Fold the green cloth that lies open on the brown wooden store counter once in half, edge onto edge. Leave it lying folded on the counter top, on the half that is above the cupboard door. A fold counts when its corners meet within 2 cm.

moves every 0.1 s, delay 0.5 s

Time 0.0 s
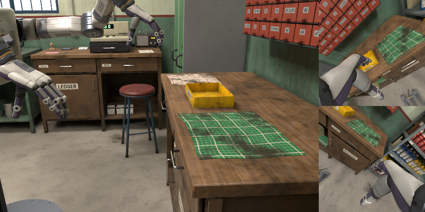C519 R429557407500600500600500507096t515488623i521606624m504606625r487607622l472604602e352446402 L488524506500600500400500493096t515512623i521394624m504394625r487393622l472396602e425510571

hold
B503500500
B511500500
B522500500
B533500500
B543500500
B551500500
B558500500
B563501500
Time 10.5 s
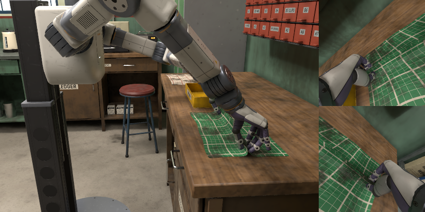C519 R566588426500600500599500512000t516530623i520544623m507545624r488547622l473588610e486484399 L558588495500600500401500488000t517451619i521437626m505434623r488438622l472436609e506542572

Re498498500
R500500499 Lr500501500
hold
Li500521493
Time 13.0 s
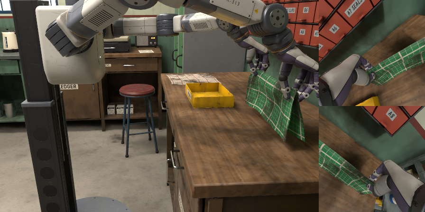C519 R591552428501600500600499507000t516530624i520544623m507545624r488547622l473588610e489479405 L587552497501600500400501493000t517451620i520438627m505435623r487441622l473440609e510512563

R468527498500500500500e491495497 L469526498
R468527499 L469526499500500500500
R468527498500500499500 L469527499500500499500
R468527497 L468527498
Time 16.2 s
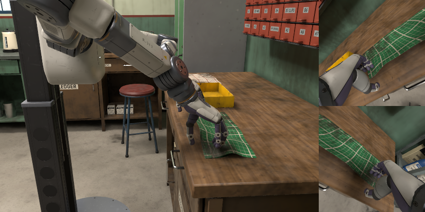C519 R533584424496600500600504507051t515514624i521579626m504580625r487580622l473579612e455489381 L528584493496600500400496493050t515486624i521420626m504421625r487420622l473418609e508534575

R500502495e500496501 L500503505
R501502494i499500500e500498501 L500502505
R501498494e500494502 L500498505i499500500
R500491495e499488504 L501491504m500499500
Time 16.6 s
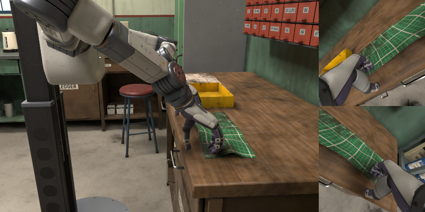C519 R531588424495600500600505507051t515514624i521579625m504579625r487580622l472582610e456491380 L526588493495600500400495493050t515486624i521421625m504421625r487420622l473418609e508536576

R500479498e496477507 L501479502
R500468500500500499500e494467512 L500468501500500499500
R500457500500500498500e490457517 L500458500500500497500
R501451501500500497500e487452522 L501451500501500497500m500501500e506469497
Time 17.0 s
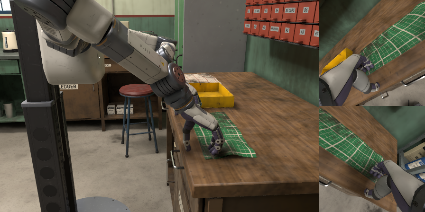C519 R531588422495600500600505508050t515514624i521579625m504579625r487580622l472582610e455489380 L526588495495600499400495493050t515486624i522421625m504421625r487420622l473418609e507536577

R503451500500500497500e487451527 L502451500501500497500e505457498
R504456500500500497500e489456529 L503455500500500497500e503452500
R504466500e490473519 L504466500e501458501
R503478501e490492505 L503478500e500474501
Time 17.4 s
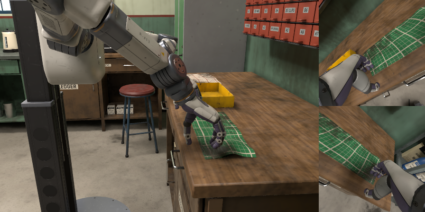C519 R532578421496600500600504507051t515514624i521579625m504579625r487580622l472582610e452476385 L527578496496600500400496493051t515486624i521421625m504420625r487420622l473418609e509530578

R502490500e493501498 L502489499
R501497499 L501497499
hold
R500500501
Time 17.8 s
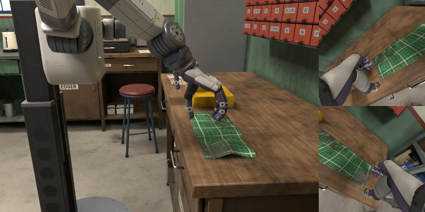C519 R533558421500600500600500507051t515514624i521579625m504579625r487580622l472582610e447459395 L528558496500600500400500493050t515486624i521421625m504421625r487420622l473418609e510512577

hold
L500500500
R499501499
hold
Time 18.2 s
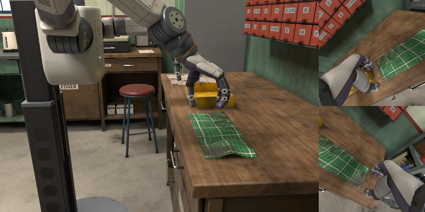C519 R533554421500600500600500507051t515514624i521579625m504579625r487580622l472582610e445460395 L528554496500600500400500493050t515486624i521421625m504421625r487420622l473418609e510509577

hold
hold
R504504511
R510508522
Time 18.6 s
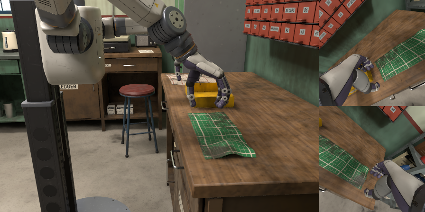C519 R533554422500600500600500507051t515514624i521579625m504579625r487580622l472582610e445460395 L528554496500600500400500493050t515486624i521421625m504421625r487420622l473418609e510509577

R515513532
R518516538
R518520541
R518522540
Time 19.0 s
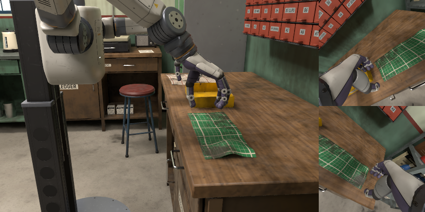C519 R534555423500600500600500507051t515514624i521579625m504579625r487580622l472582610e446460395 L528554496500600500400500493050t515486624i521421625m504421625r487420622l473418609e510509577

R517524538
R516528536
R514534531
R511537525
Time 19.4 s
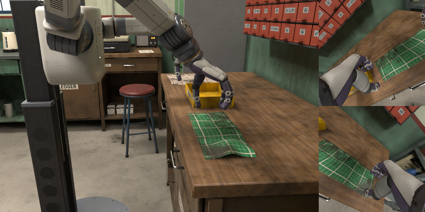C519 R540561438500600500600500507051t515514624i521579625m504579625r487580622l472582610e462466395 L528554496500600500400500493050t515486624i521421625m504421625r487420622l473418609e510509577

R507534516500500499500
R503529508
R501521502
R500515501
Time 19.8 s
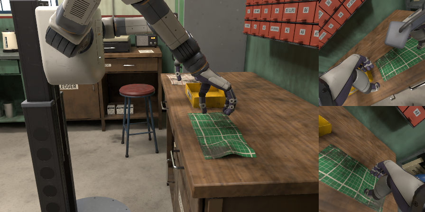C519 R547573453500600500600500507051t515514624i521579625m504579625r487580622l472582610e481474400 L528554496500600500400500493050t515486624i521421625m504421625r487420622l473418609e510509577

R500510500
R500507499
R500504497
R500502494i501500500
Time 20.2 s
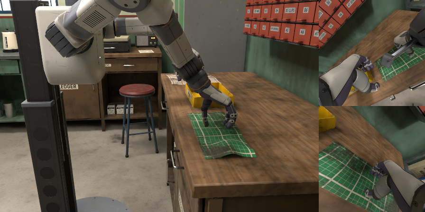C519 R549586458501600500600499507051t515514624i521579625m504579625r487580622l472582610e490484403 L528554496500600500400500493050t515486624i521421625m504421625r487420622l473418609e510509577

R500502488t500501500
R501502481e492497494
R501502474e488498490
R501502469e484500486
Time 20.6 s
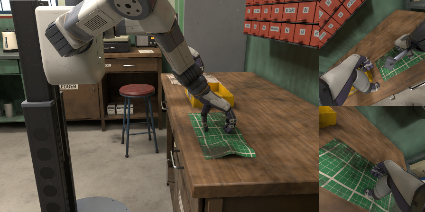C519 R549588458501600500600499507051t515514624i521579625m504579625r487580622l472582610e491486402 L528554496500600500400500493050t515486624i521421625m504421625r487420622l473418609e510509577

R501502465e482500485
R502502462e482499487
R502502461t499500501m500501501e482497488
R502502460i499501500e484497490
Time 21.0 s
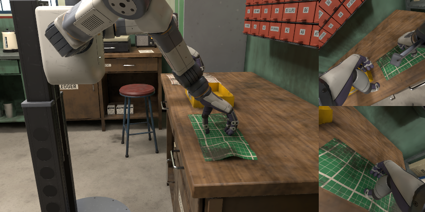C519 R550588451501600500600499507050t515514624i521579625m504579625r487580622l472582610e487486399 L528554496500600500400500493050t515486624i521421625m504421625r487420622l473418609e510509577

R502503460e487496493
R501503460
R501503460
R502503460t499500499i500499500
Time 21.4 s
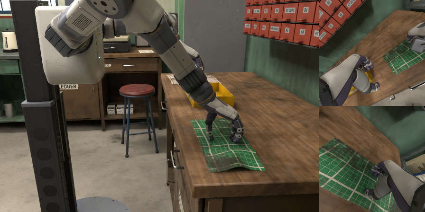C519 R551588437501600500600499507050t515514624i521579625m504579625r487580622l472582610e480485394 L528554496500600500400500493050t515486624i521421625m504421625r487420622l473418609e510509578

R502503459t498500499
R502503460
R501503463
R501503467
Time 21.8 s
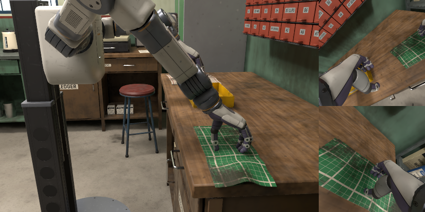C519 R552588421501600500600499507050t516515625i521580625m504580626r487580622l472582610e475483391 L528554496500600500400500493050t515486624i521421625m504421625r487420622l473418609e510509578

R501502474
R501502480
R500503489m499500500
hold
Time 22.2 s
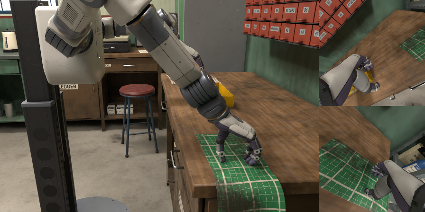C519 R553588405501600500600499507050t515515624i521579625m504579625r487580622l472582610e474480393 L528554496500600500400500493050t515486624i521421625m504421625r487420622l473418609e510509577

hold
Rt500499500
Ri501500500
R499502501
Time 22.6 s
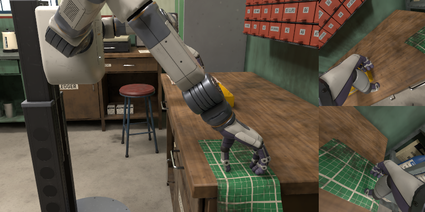C519 R553588398501600500600499507050t514514624i521579625m504579625r487580622l472582610e476479394 L528554496500600500400500493050t515486624i521421625m504421625r487420622l473418609e510509577

R498502506t500499501i501501500
R498502514
R498502522t501500500
R498502528t502500500m500501501
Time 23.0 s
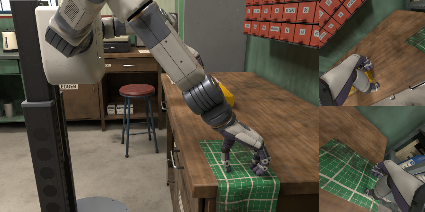C519 R553588398501600500600499507050t515514624i521579625m504579625r487580622l472582610e476479394 L528554496500600500400500493050t515486624i521421625m504421625r487420622l473418609e510509577

R498503531t503500500
R498503532t503500500
R497503532e501507497
R497503532m501501500
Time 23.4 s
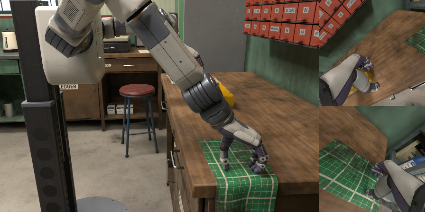C519 R553588403501600500600499507051t513514625i521579625m503579625r487580622l472582610e475479393 L528554496500600500400500493050t515486624i521421625m504421625r487420622l473418609e510509577

R497503532t502501500
R497503533
R497502533m501500500
R498502532
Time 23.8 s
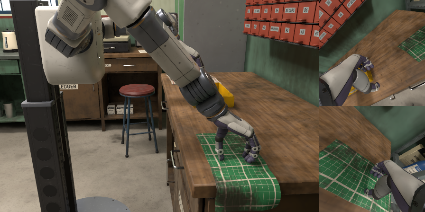C519 R552588415501600499600499507051t515514624i521580625m503579626r487580622l472582610e474482391 L528554496500600500400500493050t515486624i521421625m504421625r487420622l473418609e510509577

R498503533t501500500i500499500
R497503536
R497502536
R497502535
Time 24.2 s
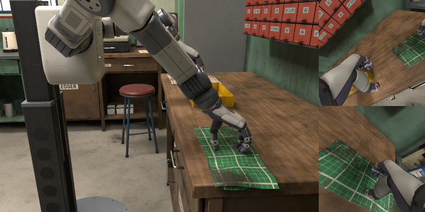C519 R551588428501600499600499507051t516514624i521580625m504580625r487580622l472582610e476485392 L528554496500600500400500493050t515486624i521421625m504421625r487420622l473418609e510509577

R498503533
R497503530t500500501
R497502523i499500501m500500501
R498503516t501500500
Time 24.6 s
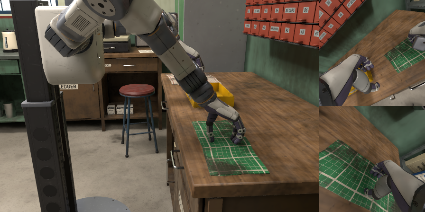C519 R550588443501600500600499507050t516514624i521579625m504580625r487580622l472582610e482486395 L528554496500600500400500493050t515486624i521421625m504421625r487420622l473418609e510509577

R499503508
Rm499500500
Ri501500500
Ri501500499
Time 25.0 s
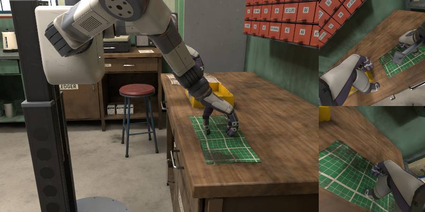C519 R549588454501600500600499507050t515514625i521579626m504580625r487580622l472582610e488487400 L528554496500600500400500493050t515486624i521421625m504421625r487420622l473418609e510509577

R499500500
R499495500e499493503
R499485500m501500500e495485503
R500474500t499500500
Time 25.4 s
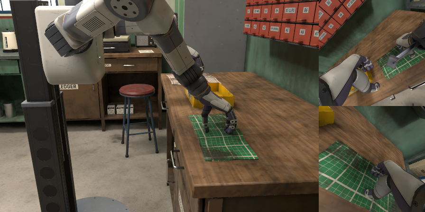C519 R549588456502600500600498507050t515514624i520579626m504579626r487580622l472582610e490487401 L528554496500600500400500493050t515486624i521421625m504421625r487420622l473418609e510509577

R498465499
R496458497
R492455494
R487456490
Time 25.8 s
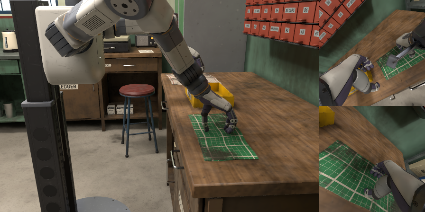C519 R549586456501600500600499507050t516514624i521579625m504579626r487580622l472582610e489484401 L528554496500600500400500493050t515486624i521421625m504421625r487420622l473418609e510509577

R484462486
R482471485
R483481486e471490492
R487488489
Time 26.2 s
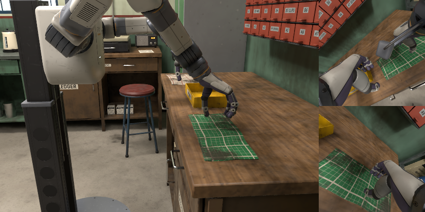C519 R547569455501600500600499507050t515514624i521579625m504579626r487580622l472582610e479472401 L528554496500600500400500493050t515486624i521421625m504421625r487420622l473418609e510509578

R492493493
hold
hold
hold
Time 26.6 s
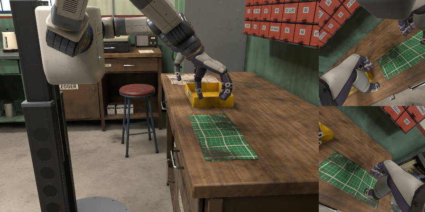C519 R540556449501600500600499507050t515514624i521579625m504579626r487580622l472582610e465465396 L528554496500600500400500493050t515486624i521421625m504421625r487420622l473418609e510509578

hold
hold
hold
hold
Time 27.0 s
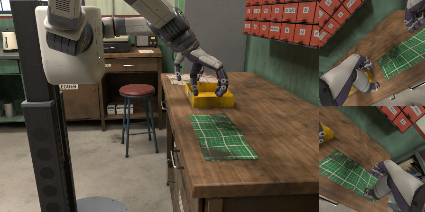C519 R538554447501600500600499507050t515514624i521579625m504579626r487580622l472582610e461464395 L528554496500600500400500493050t515486624i521421625m504421625r487420622l473418609e510509578

hold
hold
hold
hold
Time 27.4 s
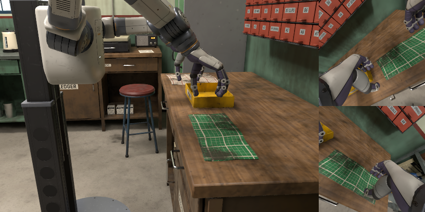C519 R538554447501600500600499507050t515514624i521579625m504579626r487580622l472582610e461464395 L528554496500600500400500493050t515486624i521421625m504421625r487420622l473418609e510509577

hold
hold
hold
hold
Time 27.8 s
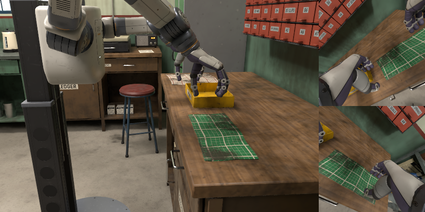C519 R538554447501600500600499507050t515514624i521579625m504579626r487580622l472582610e461464395 L528554496500600500400500493050t515486624i521421625m504421625r487420622l473418609e510509577

done
